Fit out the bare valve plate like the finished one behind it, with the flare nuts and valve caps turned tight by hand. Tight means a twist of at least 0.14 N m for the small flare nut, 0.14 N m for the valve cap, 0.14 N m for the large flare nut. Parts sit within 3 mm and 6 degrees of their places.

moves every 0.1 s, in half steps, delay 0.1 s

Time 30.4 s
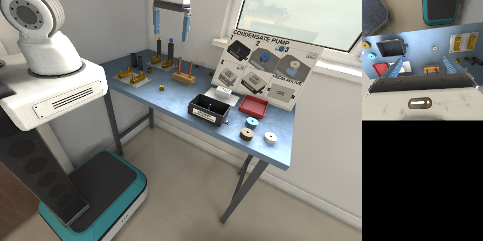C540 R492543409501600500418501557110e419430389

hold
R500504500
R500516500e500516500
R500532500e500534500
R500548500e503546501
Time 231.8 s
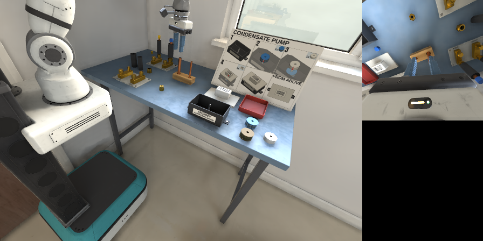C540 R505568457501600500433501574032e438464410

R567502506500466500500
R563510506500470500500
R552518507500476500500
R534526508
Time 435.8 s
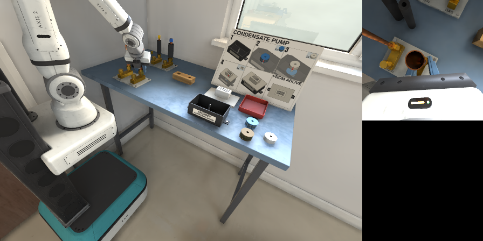C540 R456599454499587550600502497026e402483385

R500500500500500500500
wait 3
R500500500500500500514
hold
hold
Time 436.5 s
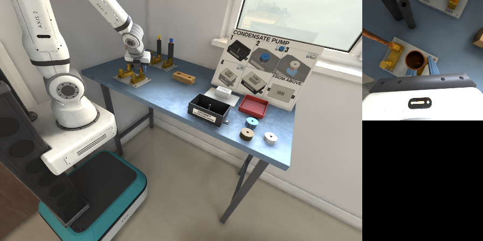C540 R456599454499587550600502497039e402483385

hold
hold
hold
R499500498499484498500
R498500497499468498500
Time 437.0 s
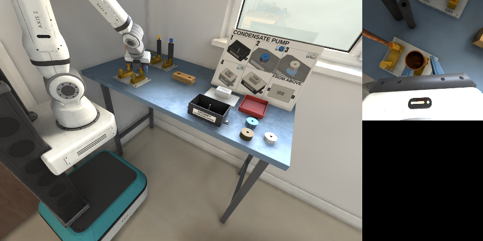C540 R456599454496587550600502505040e402483386

R501500497500460500500
R500500500500460500500
R500500500498460501500
R497500499498460501500
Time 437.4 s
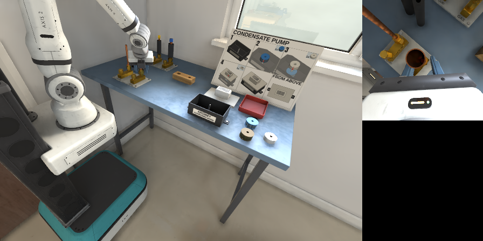C540 R456599454482587546595502533040e408484389

R499500498500460500500
R497500499500460500500
R499498498500460500500
R499500498501460502500
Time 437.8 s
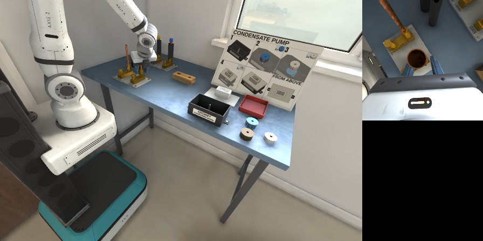C540 R455599454471587540583502555040e414485393

R501500497501460502500
R499502498500460500500
R500502500500460500500
R498500501500460500500
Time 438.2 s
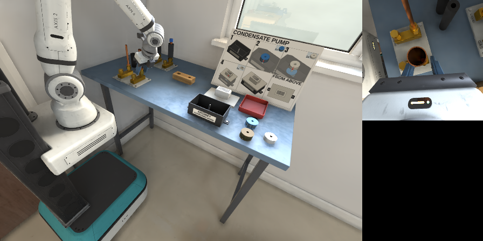C540 R455599454461587531564502577040e420486397

R500500500500460500500
R499500498500462500500
R499502498500462500500
R500502500500460500500
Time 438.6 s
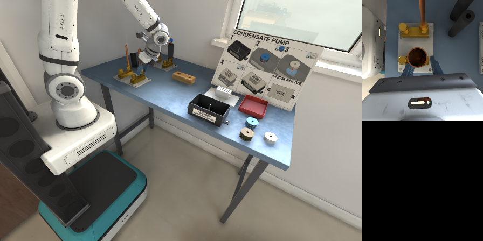C540 R455599454454587519541502591040e424488401

R500500500500460500500
R499500498500460500500
R499498498500460500500
R499498498500460500500
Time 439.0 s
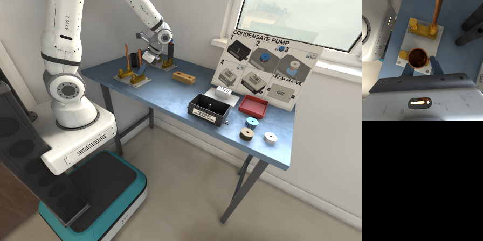C540 R455599454451587503509502600040e427489405

R499498498500460500500
R500498500500460500500
R502500499500462500500
R502500499498462501500
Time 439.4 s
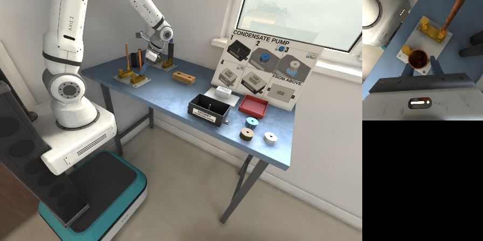C540 R455599454452587489481502598040e429491409

R499500498500460500500
R497500499500460500500
R499500498500460500500
R502500499500460500500
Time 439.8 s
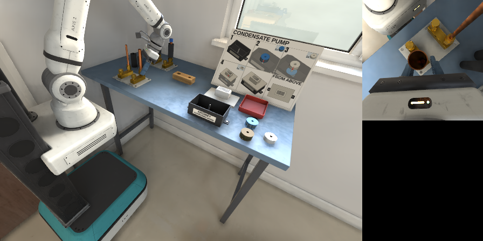C540 R454599453456587477457502590040e429492413

R502500499500460500500
R501500497500460500500
R502500499500462500500
R502498499500462500500
